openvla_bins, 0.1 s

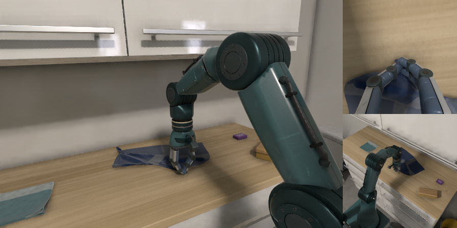R 36 163 577, 4 97 25, -94 12 -32, 0, tips 0 -3 123, 10 3 124, -10 7 124. Camera 317, -5 -97 -24

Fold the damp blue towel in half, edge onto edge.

129 122 131 132 149 138 1 128 128 128 128 128 128 128 128 128
